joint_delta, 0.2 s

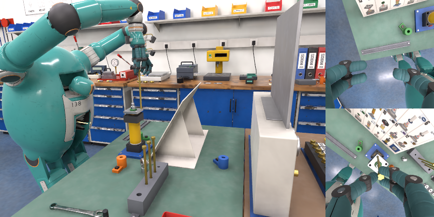R joints 120 32 -74 78 111 -100 119, 430 29 366, 4 -4 -100, 71 -70 6, 1, tips 0 -11 145, 12 6 146, -12 7 146. L joints 122 92 -94 126 -63 88 -49, 331 277 305, 0 0 -100, -25 -97 0, 41, tips 0 30 129, 12 -28 130, -12 -28 130. Torso joints 485. Base. Camera 850 -850 457, -33 91 -26, 94 33 -4

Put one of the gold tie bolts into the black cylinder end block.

R495500499506497505503499t500509496i500495498m500491496 L500500500500500500500501t500500500i500500500m500500500 B500500500
